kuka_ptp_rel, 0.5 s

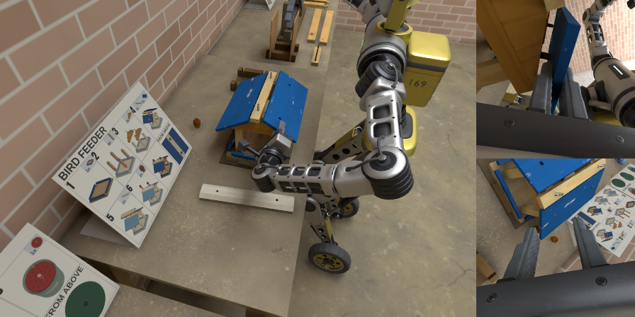R joints 96 49 -65 113 -58 73 -110, 368 -55 364, 0 70 -71, 0 71 70, 40. L joints 105 102 -134 105 -5 79 -58, 281 297 192, 10 -99 1, -50 -4 86, 10. Torso joints 379. Base. Camera 135 1004 794, 26 -64 -72, -93 -37 0

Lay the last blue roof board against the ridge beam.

R: PTP_REL {A1 -0.14, A2 0.06, A3 -0.06, A4 0.11, A5 -0.10, A6 -0.12, A7 -0.06}
L: PTP_REL {A1 -3.11, A2 -3.93, A3 -0.71, A4 -2.51, A5 2.69, A6 -0.15, A7 -4.44}
L: GRIP(0.0)
SET_torso({t1 1.2})
